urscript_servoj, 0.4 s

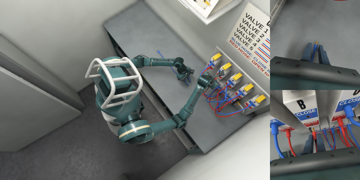R joints 58 2 -28 81 19 -94 17, 645 -64 233, 60 15 -79, 24 -97 0, 11. L joints 39 17 -37 83 55 -75 -33, 546 39 41, 23 -54 -81, -92 -39 0, 21. Torso joints 443. Base. Camera 130 -373 1393, 1 36 -93, 93 -34 -12
servoj([1.0084, 0.0389, -0.4933, 1.4090, 0.3371, -1.6385, 0.3029]) # right
rq_move(229) # right
servoj([0.6780, 0.2944, -0.6533, 1.4531, 0.9540, -1.3150, -0.5680]) # left
rq_move(206) # left
set_torso([0.443])
set_base([0.000, 0.000, 0.0000])

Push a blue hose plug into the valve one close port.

servoj([1.0275, 0.0256, -0.4960, 1.3617, 0.3338, -1.6140, 0.2964]) # right
rq_move(255) # right
servoj([0.6633, 0.2853, -0.6692, 1.3825, 0.9881, -1.2760, -0.6821]) # left
